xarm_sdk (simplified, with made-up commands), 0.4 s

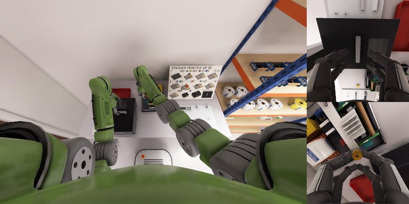R 576 77 112, 0 0 -100, -90 44 0, 19, tips 19 -19 147, 18 17 146, -18 4 146, -18 -8 146. L 413 254 188, 0 0 -100, 100 0 0, 46, tips 18 31 147, 18 -31 146, -18 -31 147, -18 31 146. Base. Head 0 60. Camera 100 1 824, 50 0 -87, 0 -100 0
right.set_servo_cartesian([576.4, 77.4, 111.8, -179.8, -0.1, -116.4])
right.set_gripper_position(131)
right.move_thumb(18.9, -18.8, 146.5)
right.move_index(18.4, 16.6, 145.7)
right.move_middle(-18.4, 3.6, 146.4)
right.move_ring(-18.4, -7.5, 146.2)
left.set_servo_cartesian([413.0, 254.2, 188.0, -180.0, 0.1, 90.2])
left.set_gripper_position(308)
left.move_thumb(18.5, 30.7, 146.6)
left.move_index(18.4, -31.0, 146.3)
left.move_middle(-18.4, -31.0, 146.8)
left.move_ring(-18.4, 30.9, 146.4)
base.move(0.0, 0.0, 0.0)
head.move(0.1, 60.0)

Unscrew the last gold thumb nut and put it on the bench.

right.set_servo_cartesian([570.3, 80.1, 112.0, -179.9, -0.2, -98.1])
right.set_gripper_position(29)
right.move_thumb(18.4, -10.2, 143.8)
right.move_index(19.4, 6.7, 142.7)
right.move_middle(-18.4, -9.1, 140.5)
right.move_ring(-18.4, 4.7, 140.9)
left.set_servo_cartesian([413.1, 254.5, 187.9, -180.0, 0.0, 90.2])
left.set_gripper_position(314)
left.move_thumb(18.5, 30.9, 146.6)
left.move_index(18.4, -31.9, 146.0)
left.move_middle(-18.4, -31.7, 146.5)
left.move_ring(-18.4, 31.2, 146.1)
base.move(-0.1, 0.1, 0.0)
